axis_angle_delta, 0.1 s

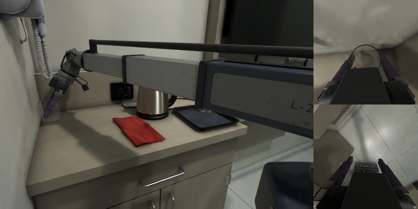R 784 65 14, 0 0 -100, 0 -100 0, 80. L 281 1012 52, -39 39 -84, 71 71 0, 73. Camera -216 395 328, 90 29 -34, 32 -95 3

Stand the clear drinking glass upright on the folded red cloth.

right position: 0.0 0.0 0.0; rotation: 0.92 -0.35 -0.16 0.1
left position: 0.0 0.0 0.0; rotation: -0.97 -0.05 -0.23 0.1; gripper: 6.3
